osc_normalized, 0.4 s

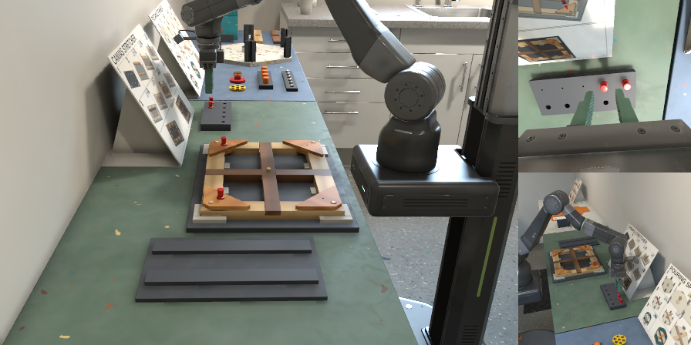R 563 -371 933, 0 0 -100, 0 -100 0, 32. Base. Camera 468 1238 1396, -3 -91 -42, -100 3 2

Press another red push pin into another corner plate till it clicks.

[-0.006, 0.005, -0.057, 0.000, 0.000, 0.000, 0.42, 0.000, 0.000, 0.000]
